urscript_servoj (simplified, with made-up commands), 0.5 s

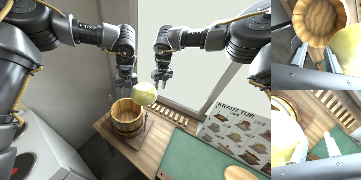R joints 124 1 -124 73 -72 40 -46, 598 -101 346, 1 -4 -100, 39 -92 4, 38. L joints 127 8 -116 95 -70 36 17, 515 95 346, -3 5 -100, 40 -91 -5, 38. Torso joints 754. Base. Camera 138 8 682, 78 7 -62, 9 -100 0
right: servoj([2.1580, 0.0259, -2.1610, 1.2692, -1.2497, 0.6970, -0.8048])
right: rq_move(168)
left: servoj([2.2147, 0.1374, -2.0214, 1.6516, -1.2271, 0.6296, 0.3010])
left: rq_move(168)
set_torso([0.754])
set_base([0.000, 0.000, 0.0000])

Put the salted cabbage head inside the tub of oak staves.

right: servoj([2.1585, 0.0372, -2.1318, 1.2796, -1.2354, 0.7132, -0.7956])
right: rq_move(159)
left: servoj([2.2152, 0.1537, -1.9961, 1.6617, -1.2006, 0.6093, 0.3240])
left: rq_move(158)
set_base([0.000, 0.000, 0.0605])
